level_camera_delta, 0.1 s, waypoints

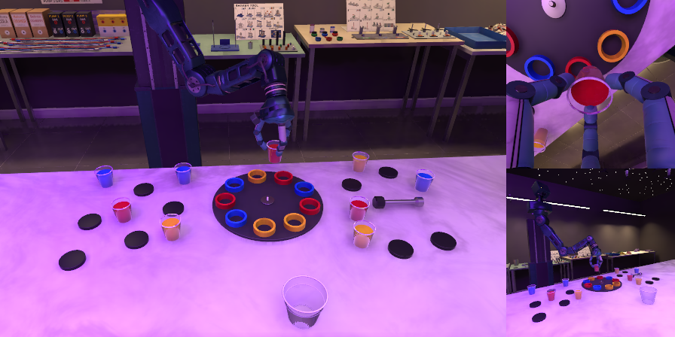R 67 544 969, -1 100 0, -29 -1 96, 43, tips 0 -31 152, 25 15 153, -26 15 152. Base. Camera 671, 0 54 84, 100 0 0

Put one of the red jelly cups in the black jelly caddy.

R530532496500495498486t500511496i486491494m514492495 B500500500
